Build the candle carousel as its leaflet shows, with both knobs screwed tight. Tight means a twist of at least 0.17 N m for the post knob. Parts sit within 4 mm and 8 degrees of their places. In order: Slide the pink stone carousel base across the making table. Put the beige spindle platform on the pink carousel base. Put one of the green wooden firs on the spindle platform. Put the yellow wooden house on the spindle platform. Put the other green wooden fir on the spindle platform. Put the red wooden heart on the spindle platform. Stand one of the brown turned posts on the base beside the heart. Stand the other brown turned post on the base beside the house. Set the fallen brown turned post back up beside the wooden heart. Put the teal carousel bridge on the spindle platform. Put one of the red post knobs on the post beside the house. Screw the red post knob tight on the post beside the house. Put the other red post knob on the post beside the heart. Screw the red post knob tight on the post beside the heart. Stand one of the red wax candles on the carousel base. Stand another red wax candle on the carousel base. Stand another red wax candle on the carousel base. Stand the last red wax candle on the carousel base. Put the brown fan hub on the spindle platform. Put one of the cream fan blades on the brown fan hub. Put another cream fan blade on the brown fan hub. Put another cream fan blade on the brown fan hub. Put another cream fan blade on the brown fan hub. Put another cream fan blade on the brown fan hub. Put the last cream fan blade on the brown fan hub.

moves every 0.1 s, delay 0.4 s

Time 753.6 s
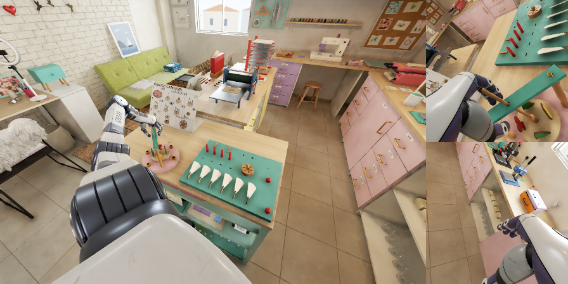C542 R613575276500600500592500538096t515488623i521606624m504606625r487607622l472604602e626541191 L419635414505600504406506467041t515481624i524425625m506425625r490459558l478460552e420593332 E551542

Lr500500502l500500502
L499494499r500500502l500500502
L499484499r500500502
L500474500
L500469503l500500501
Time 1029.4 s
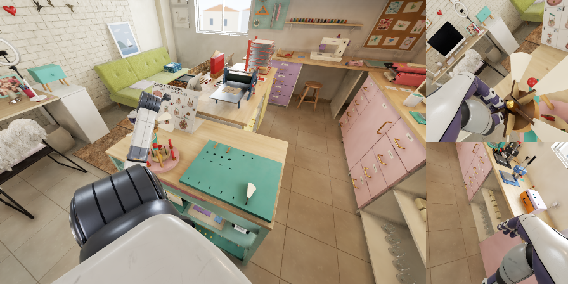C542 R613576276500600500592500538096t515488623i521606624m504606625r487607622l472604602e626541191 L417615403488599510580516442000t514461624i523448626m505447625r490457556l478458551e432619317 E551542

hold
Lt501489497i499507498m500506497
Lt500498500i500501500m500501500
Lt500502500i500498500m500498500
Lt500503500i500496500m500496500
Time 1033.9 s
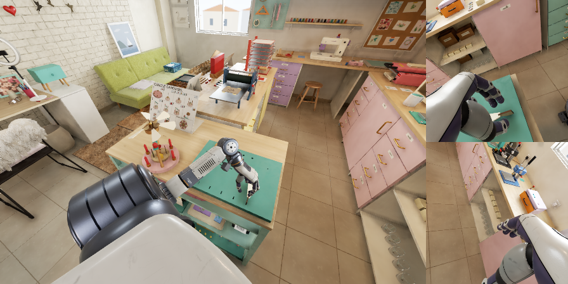C542 R613576276500600500592500538096t515488623i521606624m504606625r487607622l472604602e625541191 L538656338492597476406501535026t515474625i523433626m507432625r490460566l479461560e454629314 E551542

hold
L500512499t500498500i500502500m500502500
L500522499t500495499i500504499m500502499l500500499
L500528498t500499500i500501500m499500500
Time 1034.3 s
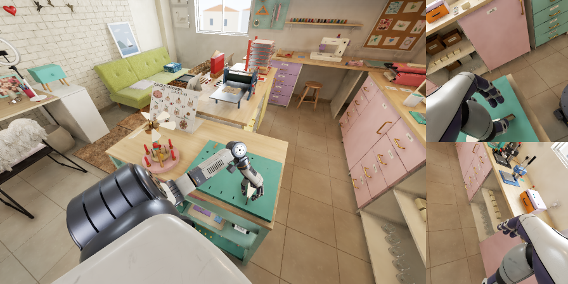C542 R613576276500600500592500538096t515488623i521606624m504606625r487607622l472604602e626541192 L542661338489597477410500543026t515474625i523433626m507432625r490460566l479461560e461629317 E551542

L500523500t499500500m500501500
L499515500t500501500i500499500
hold
hold
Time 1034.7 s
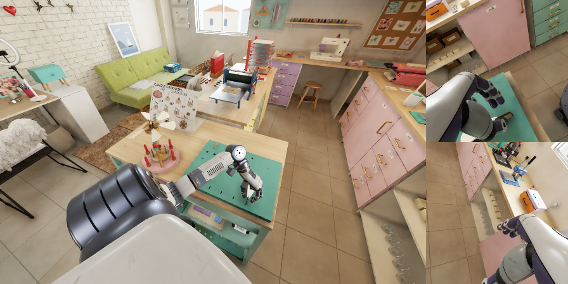C542 R613576276500600500592500538096t515488623i521606624m504606625r487607622l472604602e626541191 L542666337489597477410500543021t515471624i523436625m507434625r490460566l479461560e461629316 E551542

hold
Lt500496500i500505500m500504500
hold
Lt500496500i500505500m500505500
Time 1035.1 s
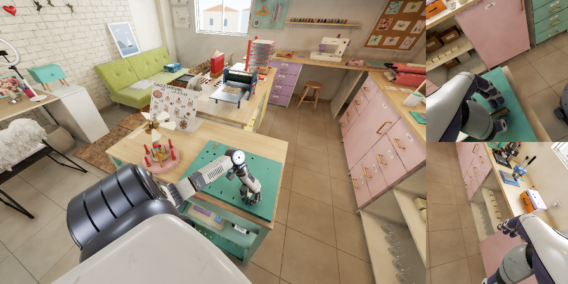C542 R613576276500600500592500538096t515488623i521606624m504606625r487607622l472604602e626541191 L541671337489597477410500543022t515472624i523435625m507435625r490460566l479461559e461630315 E551542

Lt500496500i500505500m500505500
Lt500496500i500505500m500505500
Lt500496500i500506500m500505500
Lt500496500i500506500m500505500
Lt500496500i500505500m500505500
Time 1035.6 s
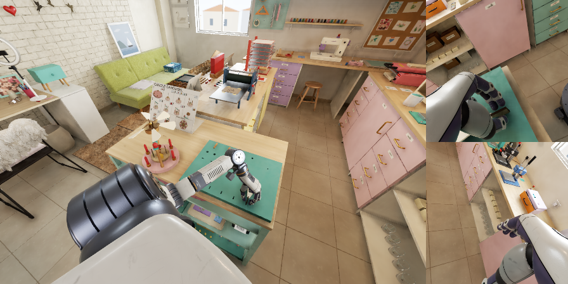C542 R613576276500600500592500538096t515488623i521606624m504606625r487607622l472604602e626541191 L541671337489597477410500543014t515468624i524440625m507439625r490460566l479461559e461630315 E551542

Lt500499500i500503499m500502500
Lt500493497i499504498m499503498
Lt501485494i498507496m499505496r500500497l501499498
Lt502480492i497509496m499508495
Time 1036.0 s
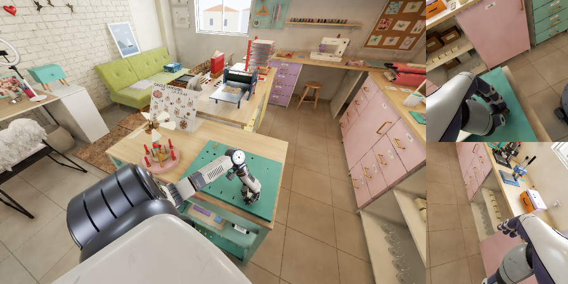C542 R613576276500600500592500538096t515488623i521606624m504606625r487607622l472604602e626541191 L541671337489597477410500543003t515464624i524446626m507445625r490460566l479461559e461630315 E551542

Lr500500497l501500497
Li498510496r500500497l500500498
L501494500t502483493l500500498
L501485501r500500497l500500498
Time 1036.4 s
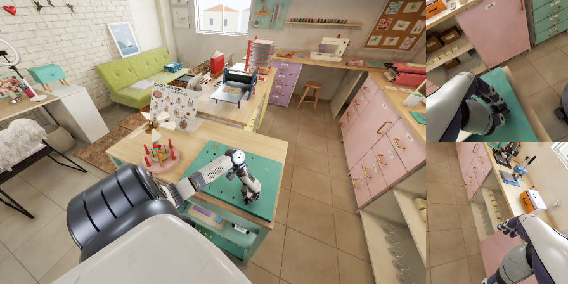C542 R613576276500600500592500538096t515488623i521606624m504606625r487607622l472604602e626541191 L541671337489597477410500543000t515462624i524448625m506447625r490460565l479461559e461630315 E551542

L497479503
L491478507r500499497l500499498
L484477512
L477474518499499500500r500499498l500499498
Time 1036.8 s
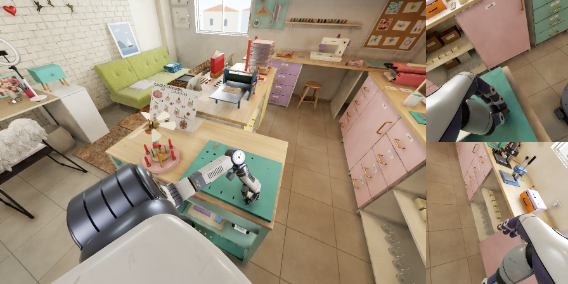C542 R613576276500600500592500538096t515488623i521606624m504606625r487607622l472604602e626541191 L542671337489597477410500543000t515461624i524448625m506447624r490460561l479460555e461630315 E551542

L467469523499493499500e477492505
L457464527500483499500e466492498
L450462529500474500500r500499499l500499499e458493491
L447461530500468499500e458493487
